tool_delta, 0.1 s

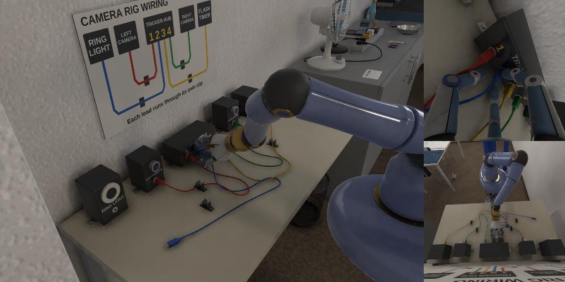R -63 648 933, -65 57 50, 30 -41 86, 35, tips 0 -26 147, 21 12 147, -22 13 147. Base. Camera 1456, -2 54 84, 100 5 0

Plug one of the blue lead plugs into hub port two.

R505502479500500500501t500500499i499499500m499500500 B500500500
